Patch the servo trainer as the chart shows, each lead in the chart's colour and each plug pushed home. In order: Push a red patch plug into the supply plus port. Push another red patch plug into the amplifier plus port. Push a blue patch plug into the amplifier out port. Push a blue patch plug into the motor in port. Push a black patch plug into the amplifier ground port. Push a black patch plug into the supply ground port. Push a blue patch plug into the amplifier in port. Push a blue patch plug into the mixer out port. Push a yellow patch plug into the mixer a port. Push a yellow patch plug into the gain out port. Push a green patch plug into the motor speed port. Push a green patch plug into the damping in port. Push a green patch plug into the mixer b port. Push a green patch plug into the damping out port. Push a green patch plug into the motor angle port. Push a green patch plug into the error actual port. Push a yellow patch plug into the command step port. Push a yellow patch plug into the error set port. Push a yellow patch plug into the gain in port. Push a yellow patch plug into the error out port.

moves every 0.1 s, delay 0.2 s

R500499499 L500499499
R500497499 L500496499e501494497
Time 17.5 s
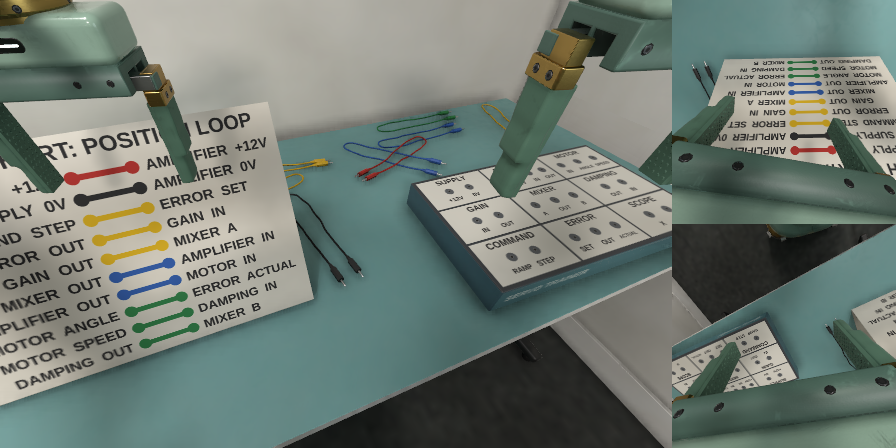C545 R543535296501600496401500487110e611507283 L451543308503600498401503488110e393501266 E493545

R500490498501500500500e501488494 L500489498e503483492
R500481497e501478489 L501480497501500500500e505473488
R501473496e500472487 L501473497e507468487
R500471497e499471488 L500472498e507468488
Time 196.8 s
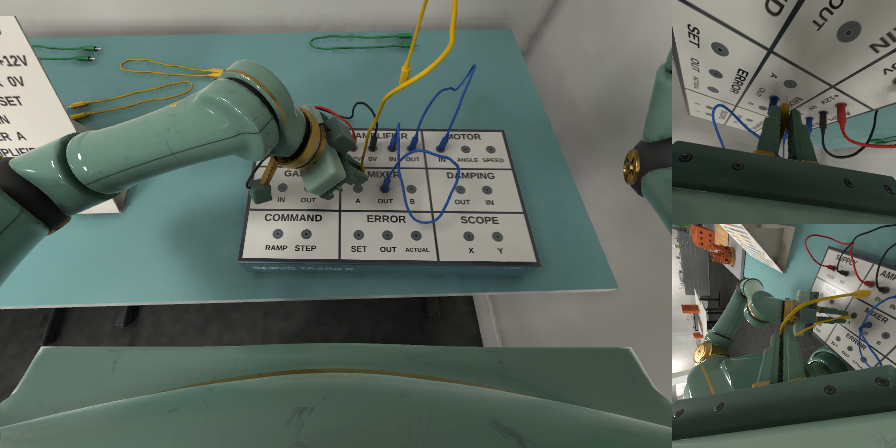C566 R526540321418557491546573551002e593566297 L511600317556581516469502595010e411576293 E500566

hold
hold
hold
hold
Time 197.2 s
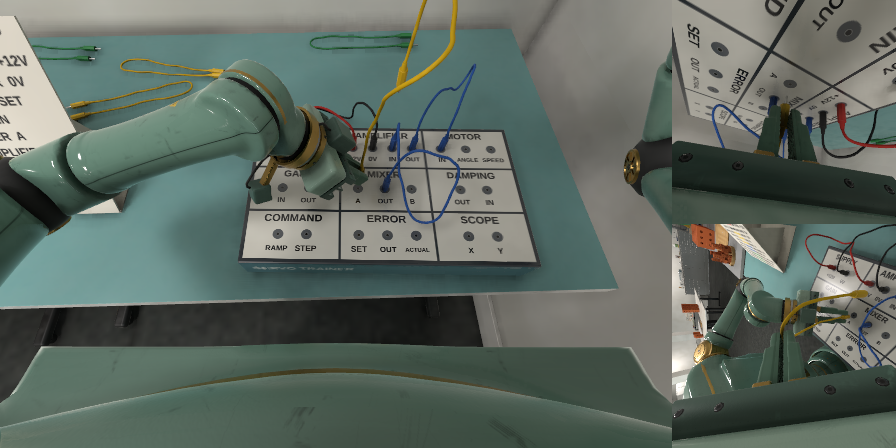C566 R526540321418557491546573551002e593566297 L511600317556581516469502595010e411576293 E500566

hold
hold
hold
L499505500
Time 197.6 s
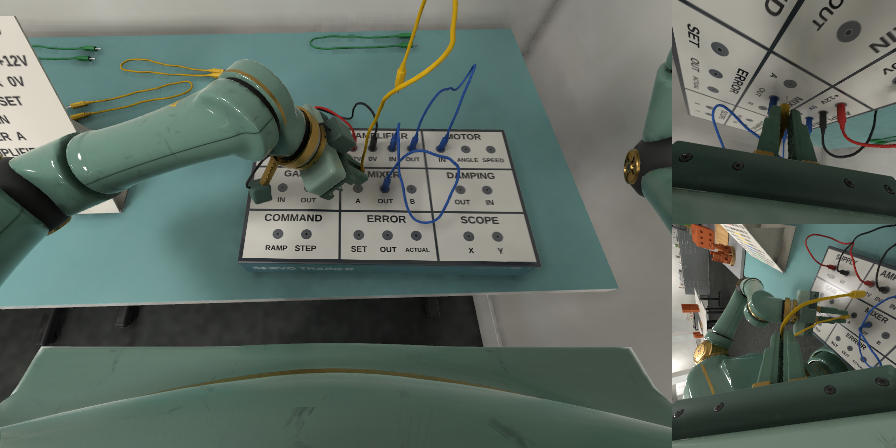C566 R526540321418557491546573551002e593566296 L511600317556581516469502595010e411576293 E500566

L498510500
L499513500
L500512500
L500511500
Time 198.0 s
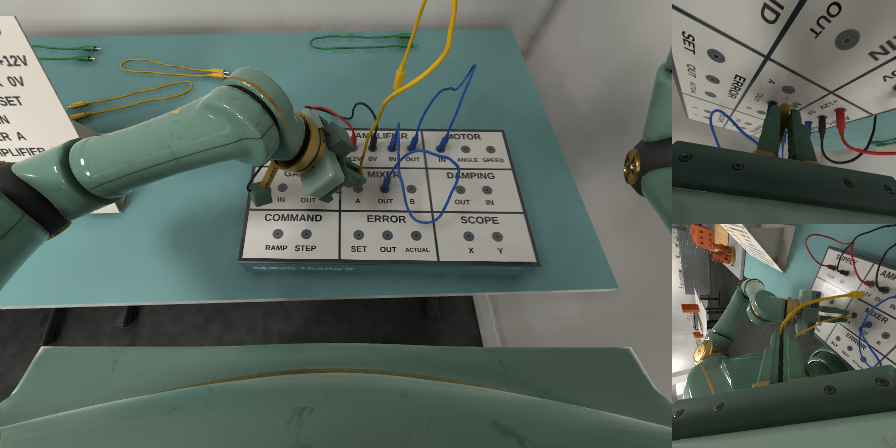C566 R526540321418557491546573551002e593566296 L510604317556581516469503595010e410577291 E500566

L500510499
L500511499
L500510499
L500509499
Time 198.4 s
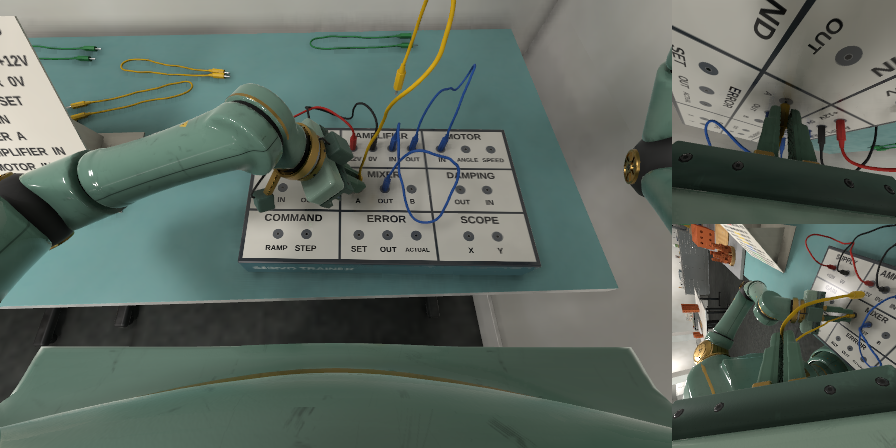C566 R526540321418557491546573551002e593566297 L510607317557580517469502595010e410580290 E500566

hold
hold
L500503499499500501515
L500501500499500501511
hold
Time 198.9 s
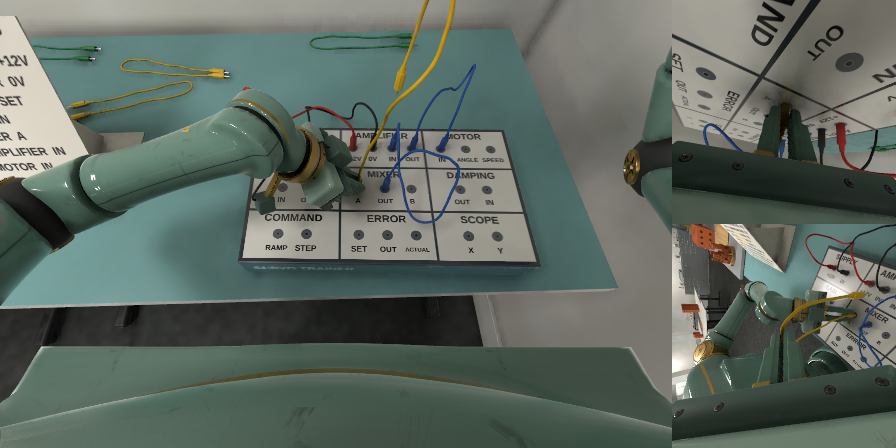C566 R526540321418557491546573551002e593566297 L510608317557580517469502595010e410580289 E500566

hold
hold
hold
hold
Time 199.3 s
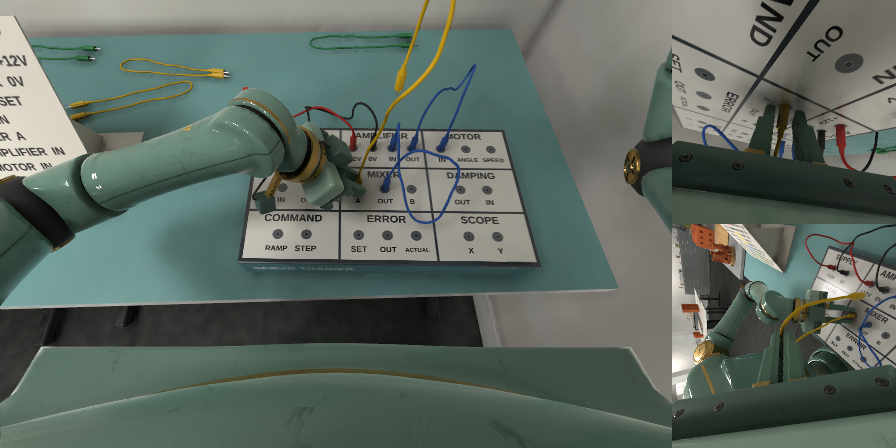C566 R526540321418557491546573551002e593565297 L510608317556581516469503595021e410580289 E500566

L491488496
L482476493
L476464492
L477456491
L483450493
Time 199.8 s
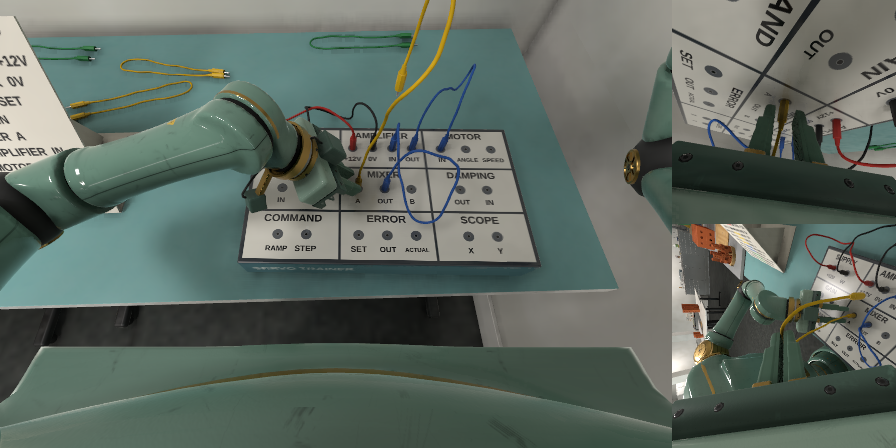C566 R526540321418557491546573551002e593566297 L504600315557581516469502595021e404574290 E500566

L490447497e494466515
L498447504e502465518
L504448512e509464520
L513453523
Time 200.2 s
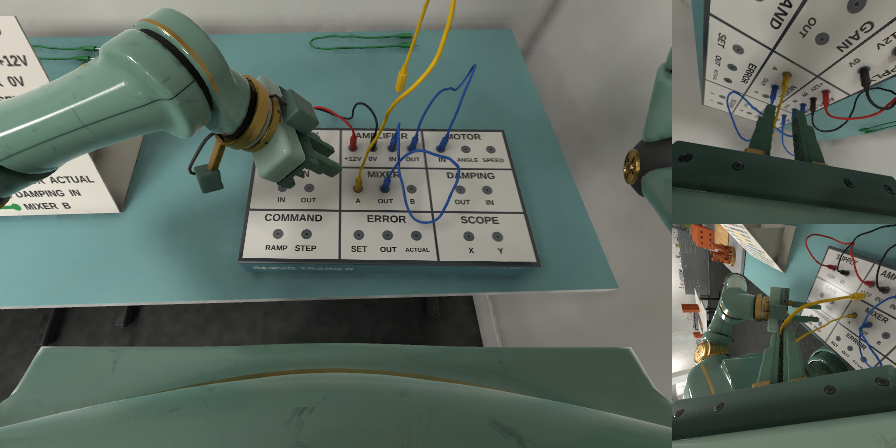C566 R526540321418557491546573551002e593566297 L499581314556581516469502595021e401561296 E500566

L520460531500501499500
L522466530
L522471524
L520482517
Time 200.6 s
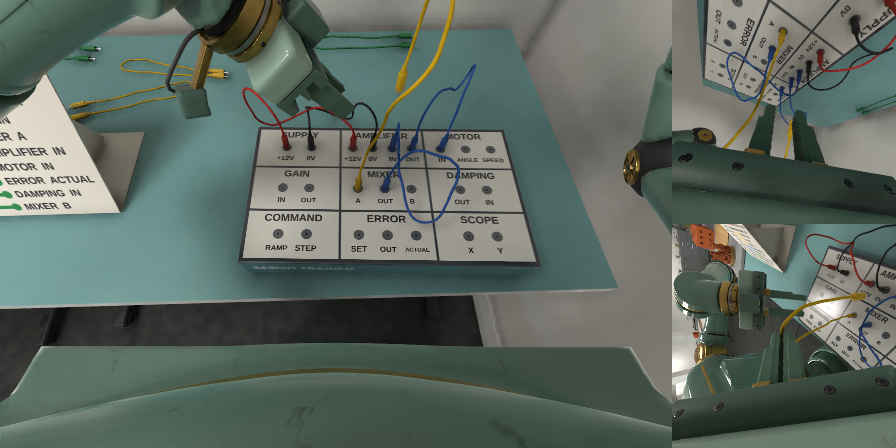C566 R526540321418557491546573551002e593566296 L505563324557581516470503595021e410548304 E500566

L517492512
L510498506
L503499502
hold
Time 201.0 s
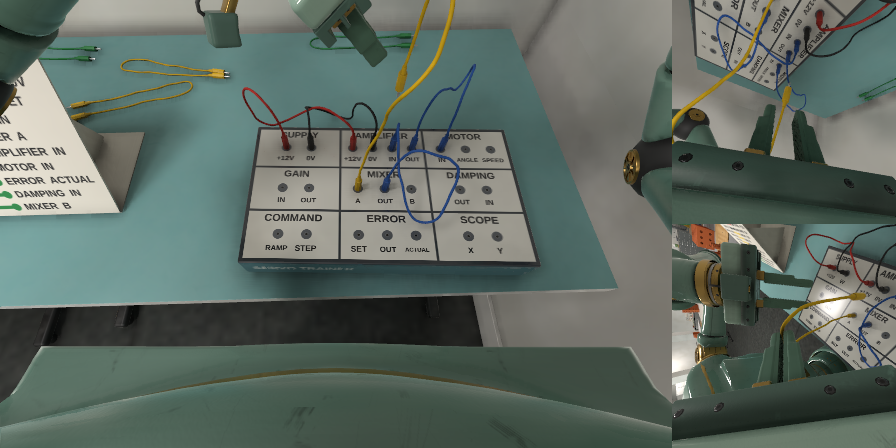C566 R526540321418557491546573551002e593566296 L513557331557581515470503595021e418544307 E500566

hold
L506514503501500498519
L512528507501500497500
L516534509501500497500
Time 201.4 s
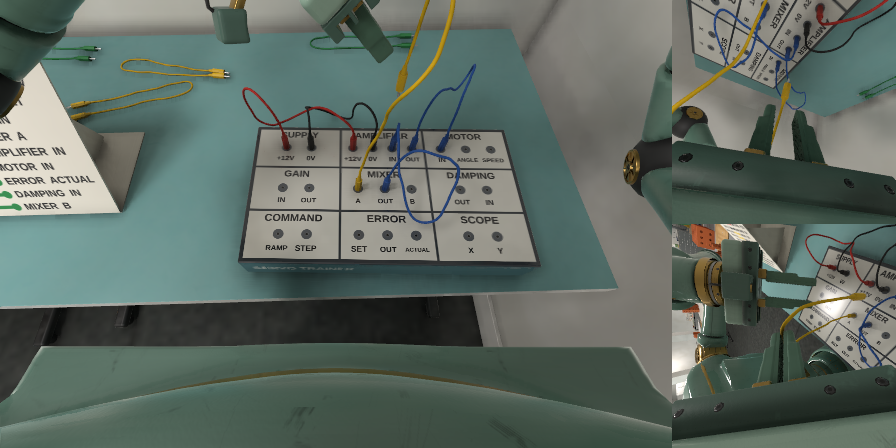C566 R526540321418557491546573551002e593566297 L514557332557580516470502595021e418546307 E500566

L518529509501499497500
L518521506e516521499
L516511504
L510504502
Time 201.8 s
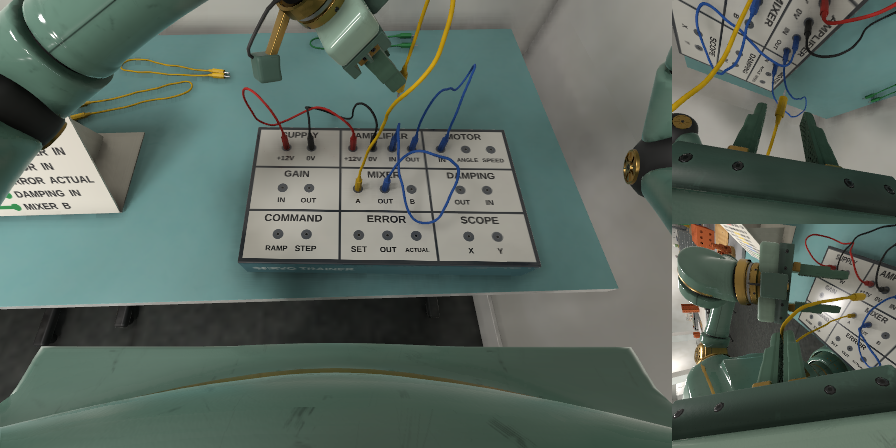C566 R526540321418557491546573551002e593566297 L521570335561578517470503595040e423557306 E500566

hold
hold
hold
hold
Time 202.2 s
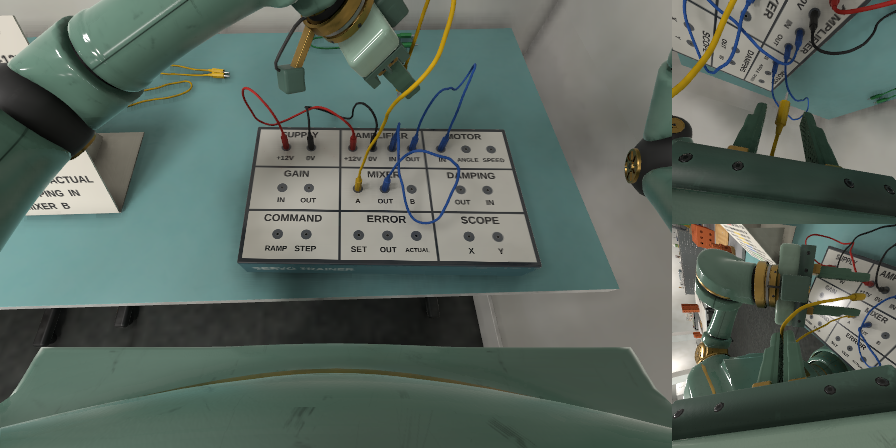C566 R526539321418557491546573551002e593565297 L524572336561578517469503595040e426558306 E500566

hold
L500499499500500500460
hold
hold
hold
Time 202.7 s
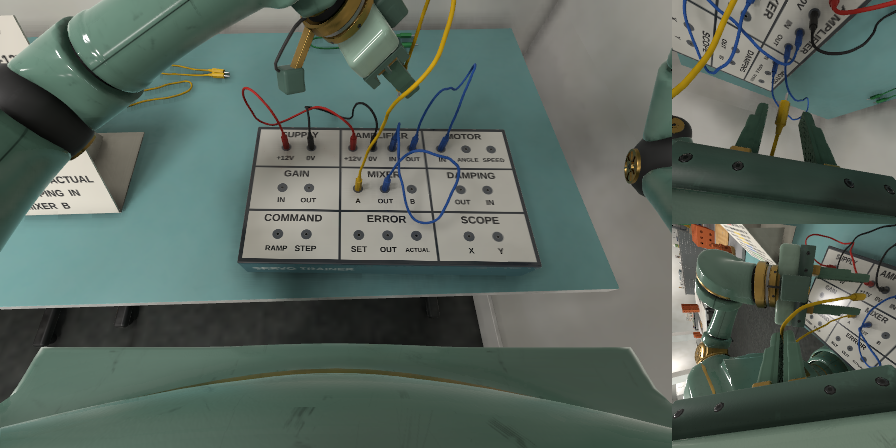C566 R526539321418557491546573551002e593565297 L524572336561578517469503595011e426558306 E500566

hold
hold
R495508502500497498500e500498500 L489500494
R490517505501493496500e498497502 L476501487
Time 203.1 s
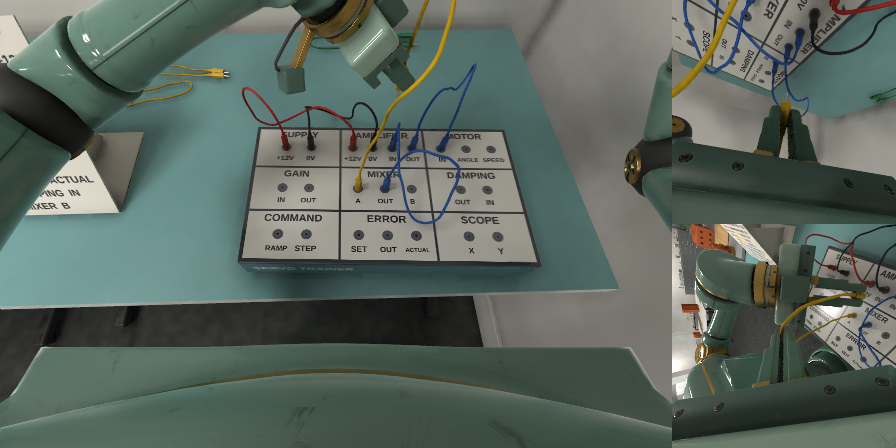C566 R526539321418557491546573551002e593565297 L524572336561578517469503595011e426558306 E500566

R483525507501490494500 L462501479500501501500
R479530508502488493500e486499507 L454502475
R476533506503486493500e484499507 L450505474
R476535504503486493500e484499506 L451510474499500502500
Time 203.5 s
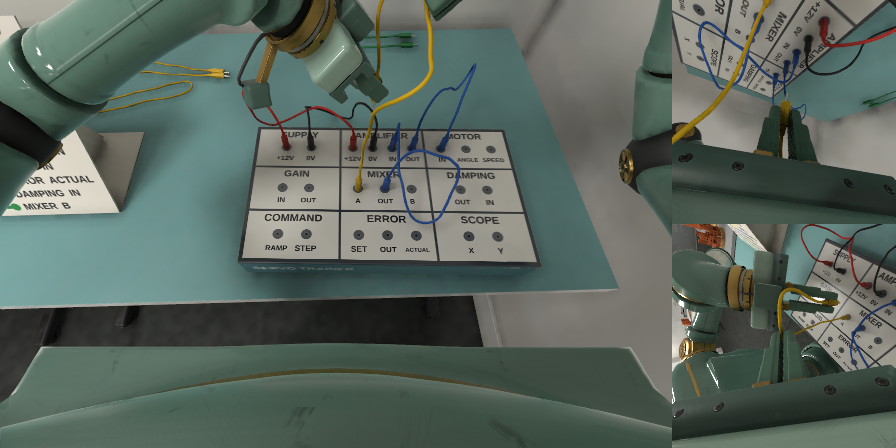C566 R519551325426564479543568559002e590565298 L507573327560578518470502595011e411559302 E500566

R478541504503487493500e484505504 L457519476
R483547505504488494500e483511501 L465526480
R493552509504488495500e489512498 L479533488
R503551512504489495500 L491535495500501501500
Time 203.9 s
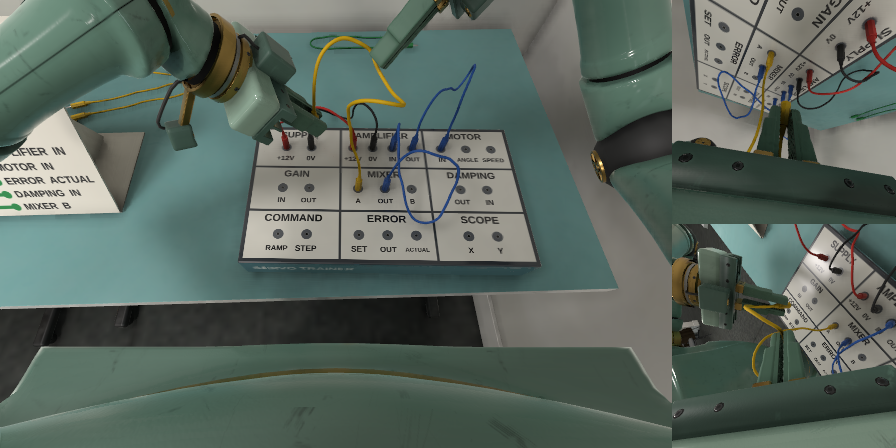C566 R511569327437571469536562570002e583567300 L491581319559579517469502595011e394562290 E500566

R509548511503491496500 L499536499
R508542508503492496500e498509496 L501533500
R505533506503493497500e498505498 L501528499
R504523505503494497500 L500521498
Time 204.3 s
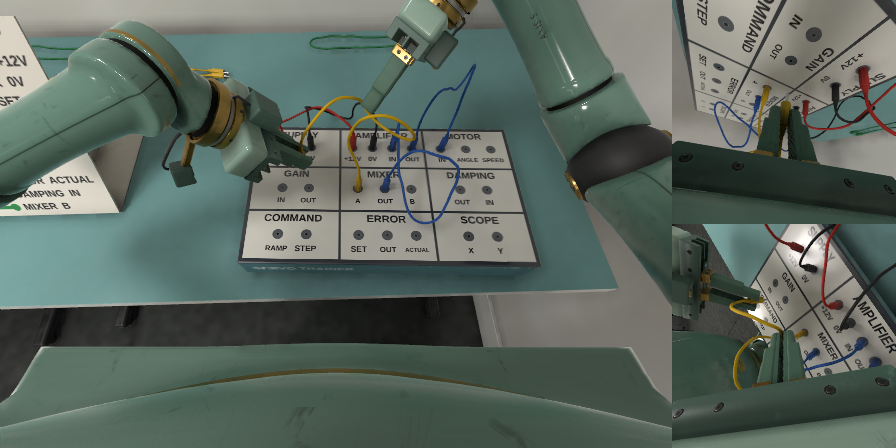C566 R514587331445576464530558576002e580571298 L490595318559579516470502595011e392571283 E500566

R502513502 L500512498
L500504499
hold
hold
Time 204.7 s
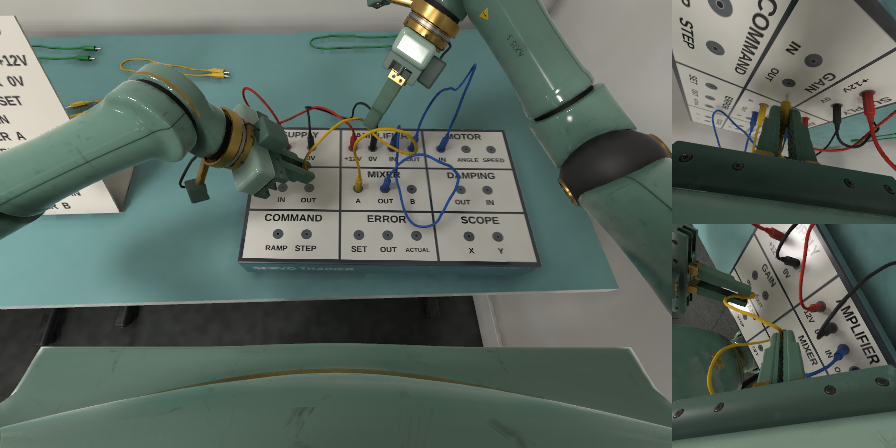C566 R515594333449578463527555579002e579572298 L490601318559579517470502595011e392574280 E500566

hold
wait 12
L500500500
L501502500
L502505500500500499500
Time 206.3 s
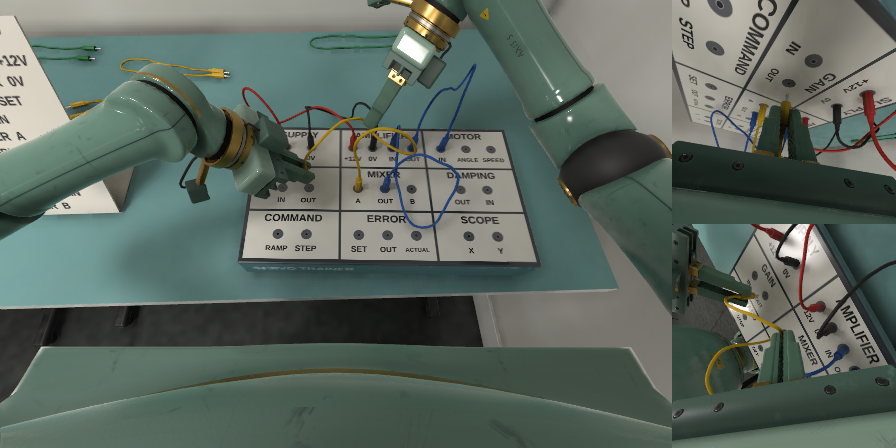C566 R515593333449578463527555579002e579572298 L490601318559579517470502595011e392574280 E500566

L502507500
L501507500
L501507500
L500509499
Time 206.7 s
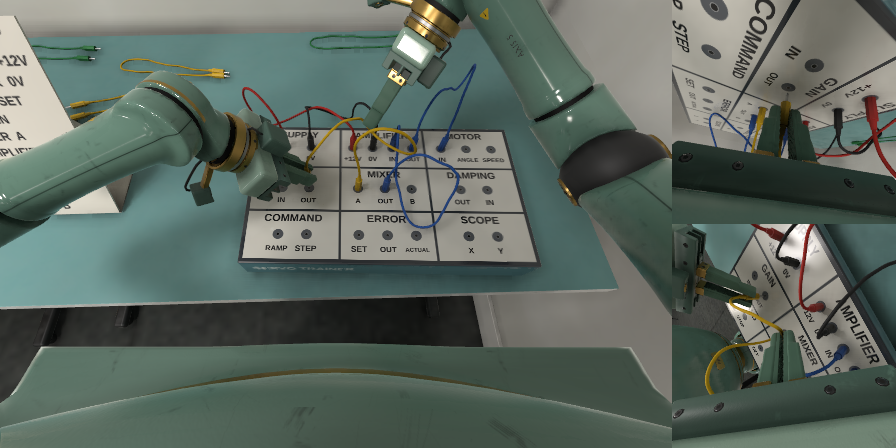C566 R515593333449578463527555579002e579572298 L491604318559579517470502595011e392575280 E500566

L500510499
L500513498
L501516499
L501517499
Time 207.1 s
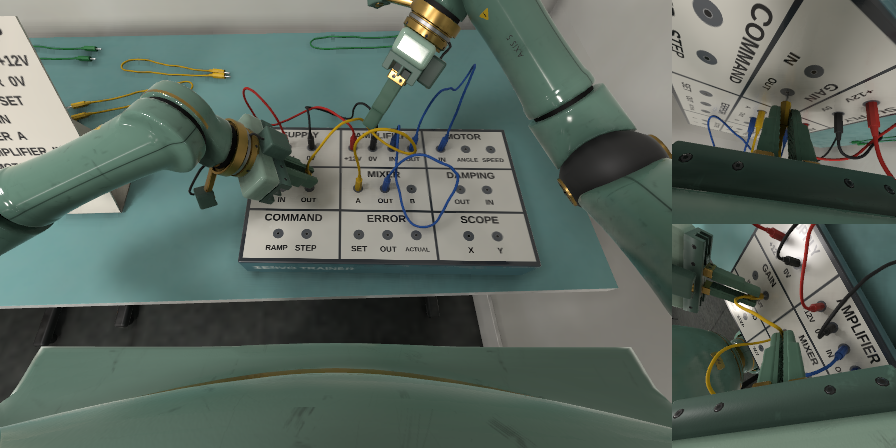C566 R515593333449578463527555579002e579572299 L491605319561577518470501595011e392577279 E500566

L501518499
hold
hold
hold
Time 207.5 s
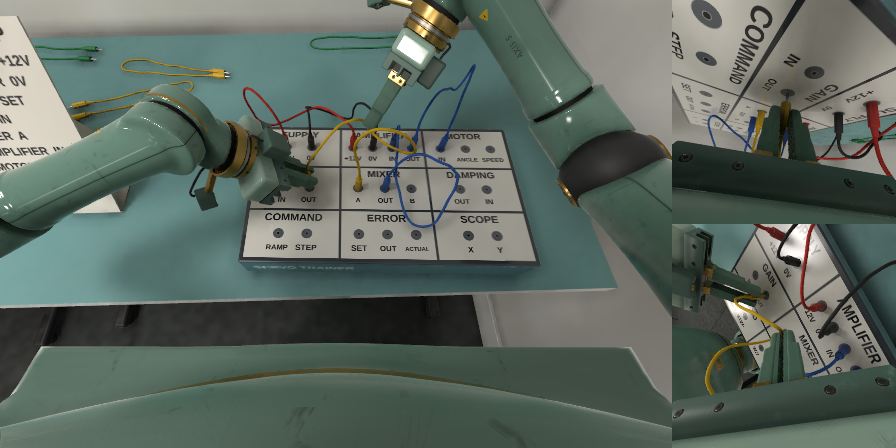C566 R515593333449578463527555579002e579573299 L491605319561577519470501595011e392577278 E500566

L500509499
L500501499
L501494499
L501488499
L501489499
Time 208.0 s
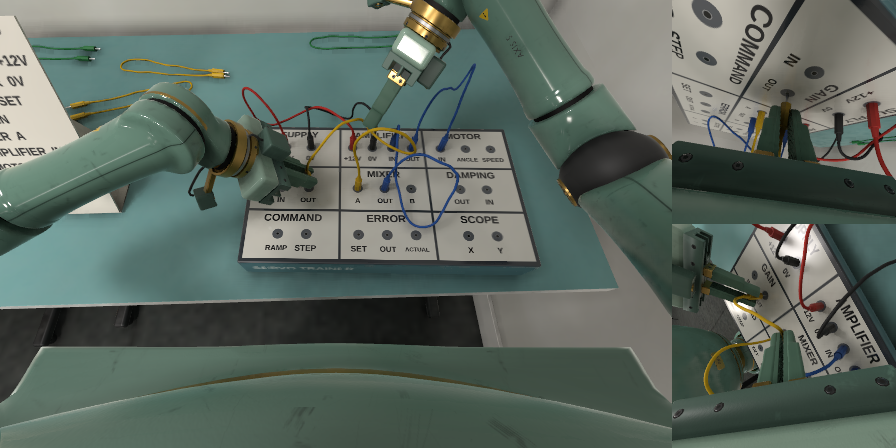C566 R515593333449578463527555579002e579572298 L491605318559579517470502595011e392576279 E500566

hold
hold
hold
L499502499499500503500
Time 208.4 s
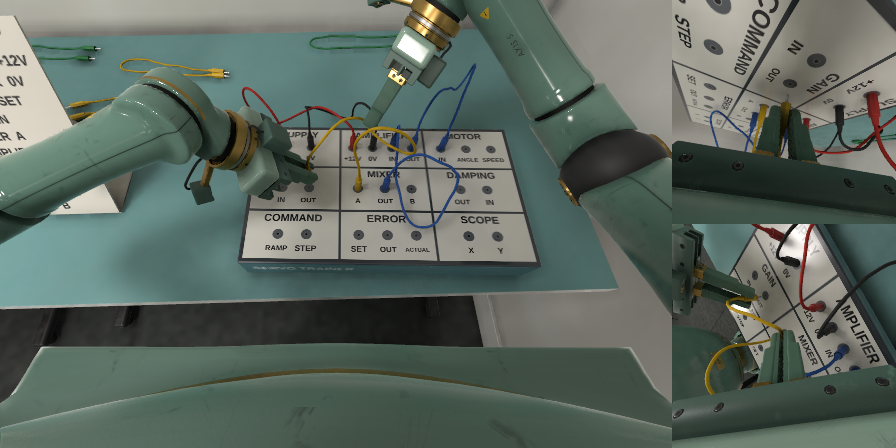C566 R515593333449578463527555579002e579572298 L491601318559579517470502595011e393575281 E500566

L499504500498500505500
L500506500499500504500
L501506500
L500507499
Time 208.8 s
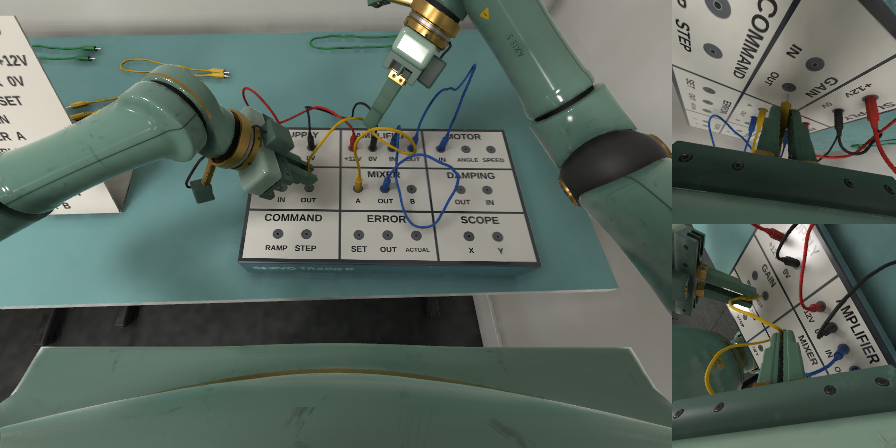C566 R515593333449578463527555579002e579572298 L491604318555582515470502595011e394574282 E500566

L500507500
L500507499
L500508499
hold
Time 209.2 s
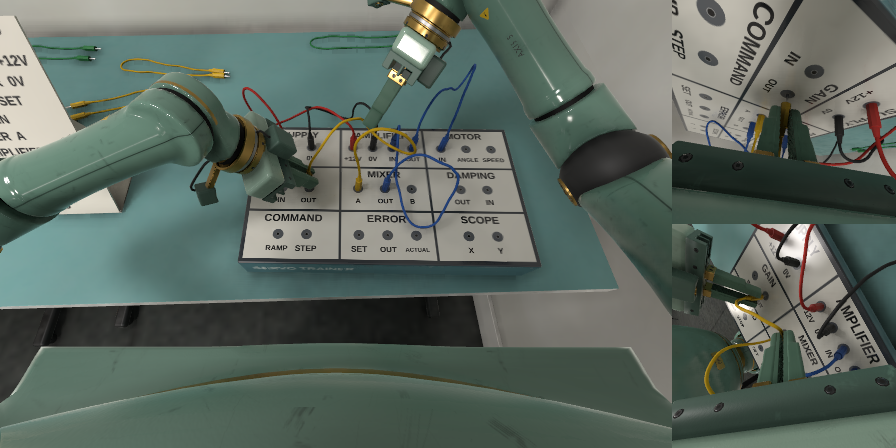C566 R515593333449578463527555579002e579572299 L491605318555582516470502595011e394575282 E500566

hold
L501502499
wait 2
L501505500
L501508500
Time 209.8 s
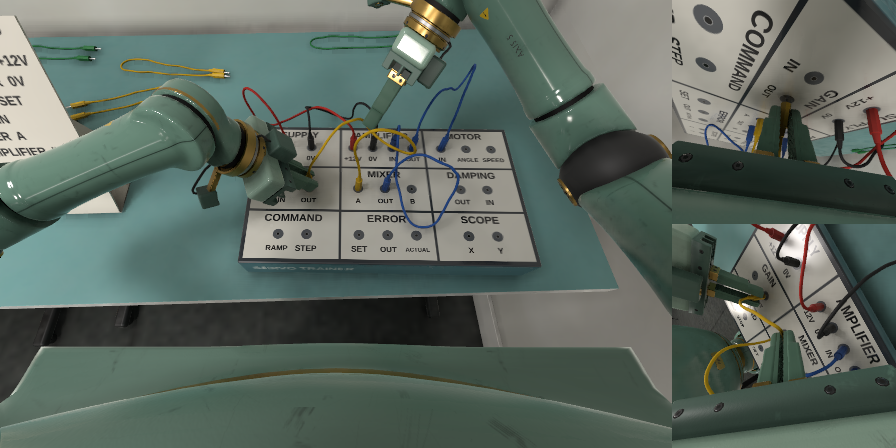C566 R515593333449578463527555579002e579572298 L491607318555582516470502595011e394576281 E500566

L501509500
L500510500
hold
hold
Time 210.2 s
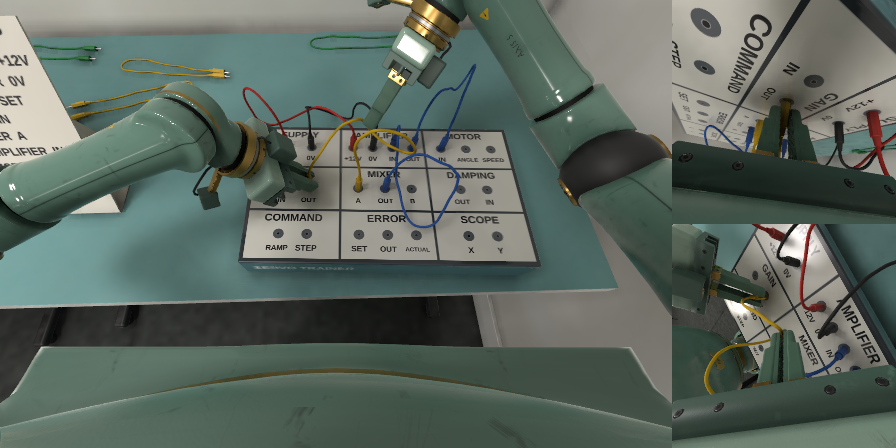C566 R515593333449578463527555579002e579572299 L491608318556582516470502595011e394577280 E500566

hold
R500500500500500500520 L501505500499500501514
L501504500499500501510
L501502500
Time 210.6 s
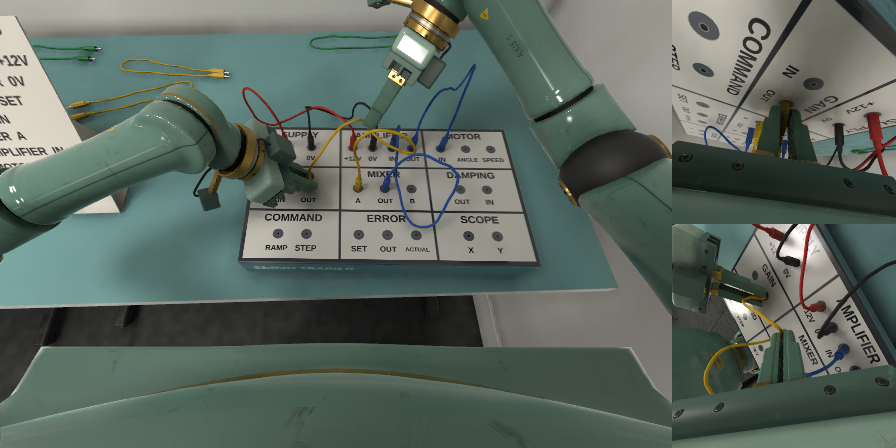C566 R515593333449578463527555579008e579572299 L491609318556582516470502595019e394577280 E500566

hold
hold
R500500500
hold
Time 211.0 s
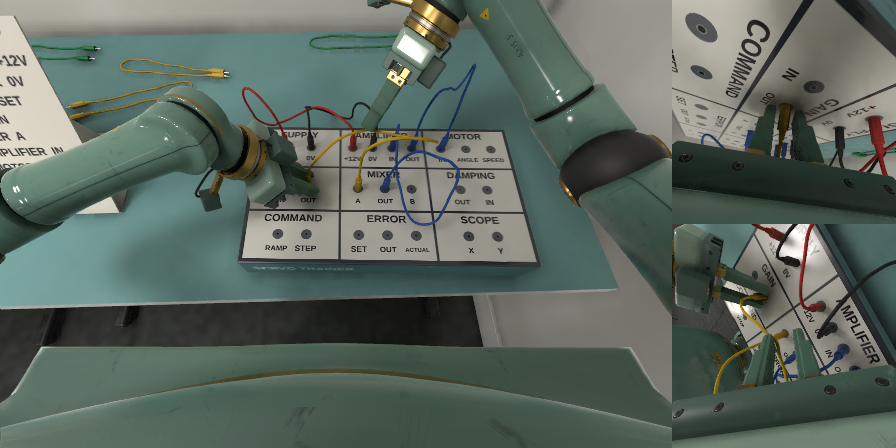C566 R515593333449578463527555579022e579572298 L491609318555582515470503595021e394577280 E500566

hold
hold
R506489505 L496494498
R511478510500501500500 L492488497
R514469513502507500500 L488481495
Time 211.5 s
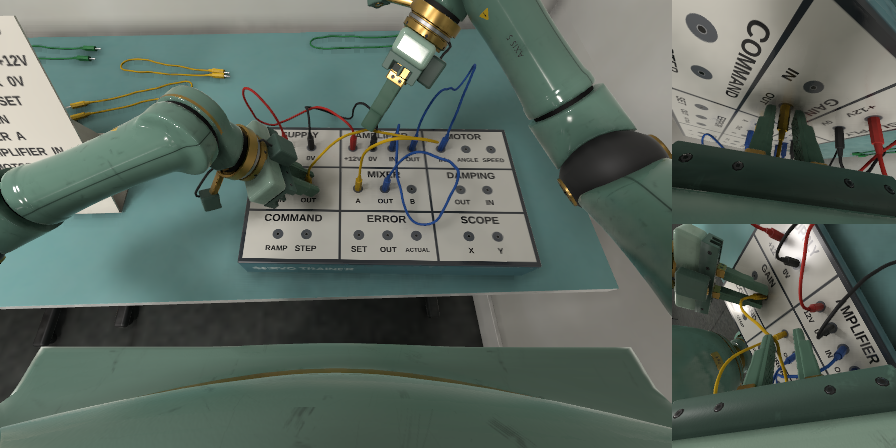C566 R515592333449578463527555579022e579571299 L490608318555582515470503595021e394576280 E500566

R514469514503513499500 L485478494
R516478518504516498500 L486475495500499500500
R517489521504518498500 L488474496
R518495524504519498500 L491474497500499500500
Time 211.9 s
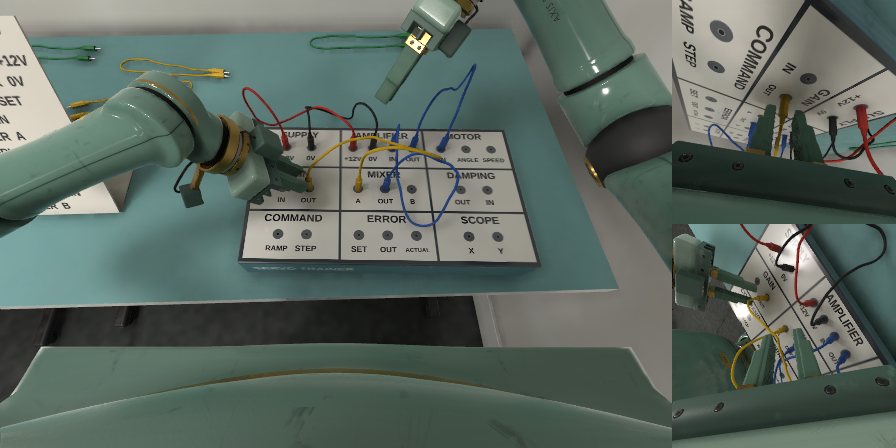C566 R521581339446579472538552576022e585564301 L485601316555582516470502595021e388570279 E500566

R519496526504519498500 L494473498500499500500e495487504
R520496527504518497500 L495472498500498500500
R520498526504518497500 L497472498499498500500
R521498526504519497500 L498472499500498500500
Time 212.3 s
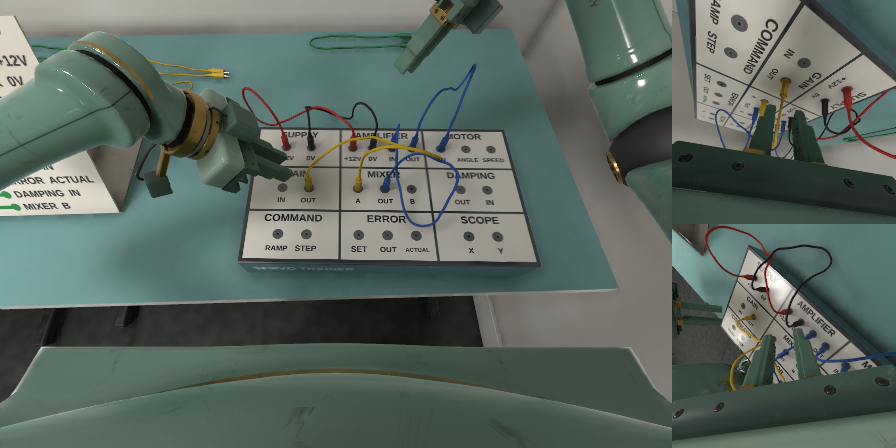C566 R529579349444582491559547566022e589564299 L482590315555582517468502595021e385564280 E500566

R522501525504519497500e502503497 L499472499500498500500
R522501524504519496500e501503498 L502471500500497500500
R522502523503519496500 L505471501500496500500
R523502522503519496500 L508473503500495500500
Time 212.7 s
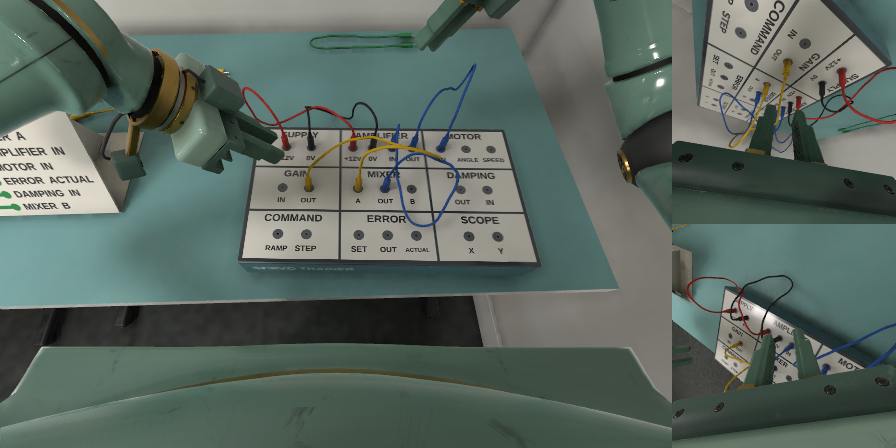C566 R538579360448585510576541550022e590564298 L481578315554582519464502593021e385557284 E500566

R524500521503518496500 L512474505500495500500
R523500520503518495500 L517478506500494500500
R522502519502519495500 L521483506500493499500
R524504516502519495500 L524488508500493499500
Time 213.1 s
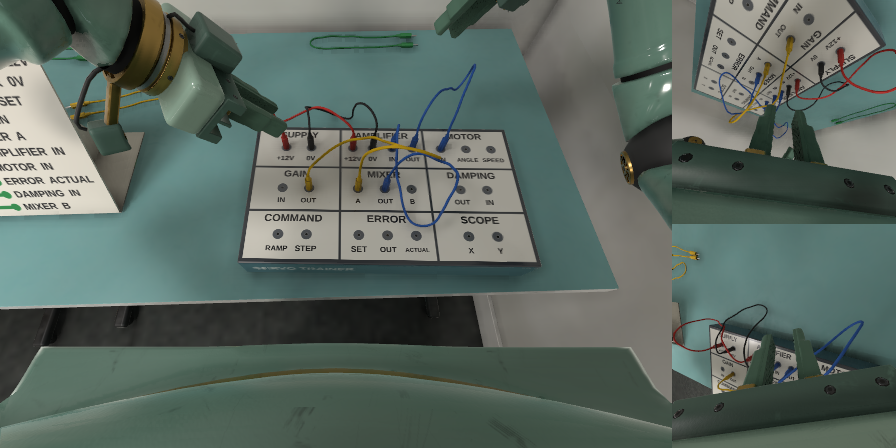C566 R548579369458587526589535529022e592563298 L485567317553582523458502591021e391549292 E500566

R525505513502519496500 L525492509501493500500
R525506511501519496500 L527494509501493500500
R524508510501519495500 L527495508500493500500
R523508508501519495500 L527496508500493499500e530495516
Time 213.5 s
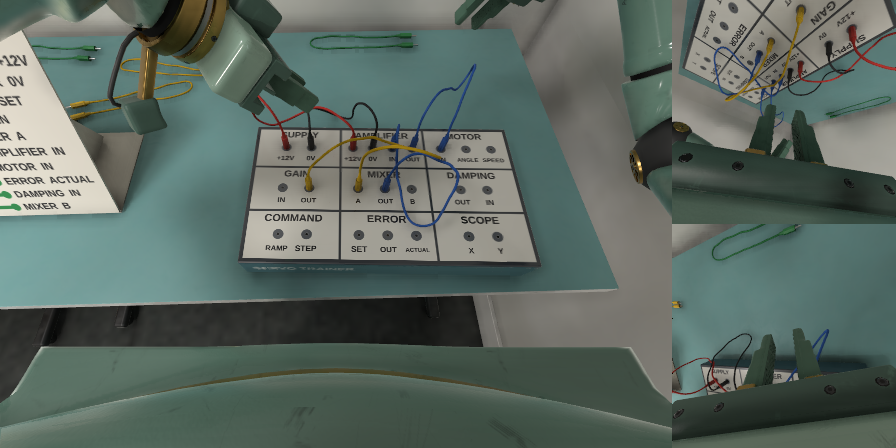C566 R559581376474589539596528500022e594563297 L496562321550582529447502585021e401544301 E500566

R524509505500518495500 L527496507501493499500e530496514
R524510502500518495500 L528496507501493499500
R524511500500519495500 L528495508501493500500
R524513497500519495500 L527497509500493500500
